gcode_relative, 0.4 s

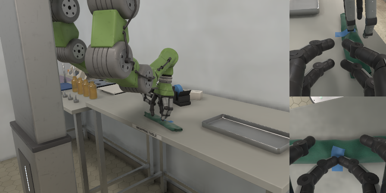R 405 -11 920, -18 0 -98, 16 99 -3, 65, tips 18 -41 146, 18 41 146, -18 6 146, -18 -6 146. L 483 107 952, -19 -89 -40, -98 21 0, 10, tips 19 13 147, 18 -13 146, -18 -12 147, -18 12 147. Base. Camera -327 -847 1321, 59 76 -27, 78 -62 -4

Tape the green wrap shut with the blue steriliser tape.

T1 G91 G1 X-8.6 Y1.6 Z-1.0 A0.0 B-4.4 C-0.4 S65.4
T2 G91 G1 X0.0 Y0.0 Z0.0 A0.0 B0.0 C0.0 S9.6
